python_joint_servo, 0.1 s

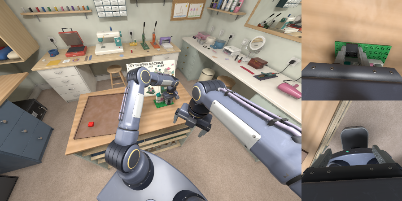R joints -78 24 -36 99 -1 75 43, 307 28 262, 0 0 -100, 0 -100 0, 110. L joints 10 54 13 71 -35 61 -111, 589 239 25, 0 0 -100, -79 61 0, 30. Torso joints 530. Base. Camera 36 45 691, 54 38 -75, 57 -82 0
right.servo_j([-1.367, 0.422, -0.625, 1.731, -0.010, 1.308, 0.759])
right.gripper.move(0.110)
left.servo_j([0.179, 0.937, 0.223, 1.234, -0.618, 1.059, -1.944])
left.gripper.move(0.030)
torso.move(0.530)
base.move(0.000, 0.000, 0.000)

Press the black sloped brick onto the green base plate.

right.servo_j([-1.370, 0.420, -0.626, 1.730, -0.011, 1.310, 0.761])
left.servo_j([0.177, 0.934, 0.222, 1.236, -0.615, 1.059, -1.935])
left.gripper.move(0.045)
